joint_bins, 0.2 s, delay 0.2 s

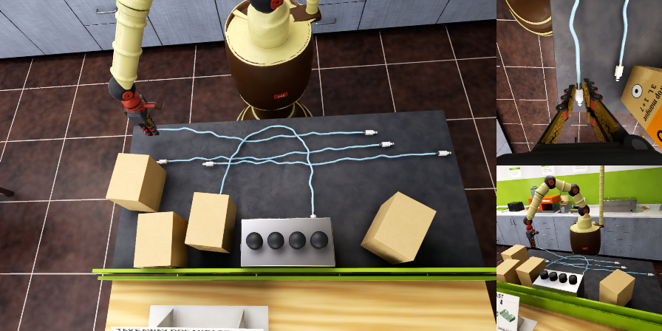R joints 67 24 33 87 -3 33 34, 253 -549 90, -1 -5 -100, 99 -15 0, 17. Torso joints 259. Base. Camera 940 -188 1148, -38 -2 -93, 22 97 -11

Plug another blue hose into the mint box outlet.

122 119 128 135 129 130 114 0 128 128 128 128
